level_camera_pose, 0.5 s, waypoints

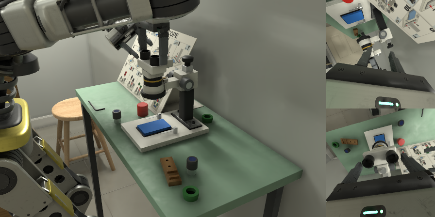R -31 232 800, 1 100 0, -48 0 88, 110. L -70 253 946, 66 41 -63, 72 -57 39, 50. Base. Camera 484, 0 44 90, 100 1 0
R492558450501600500452500588110 L483563487566541437572443539050 B500500500

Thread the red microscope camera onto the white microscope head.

R492552450501600500452500588110
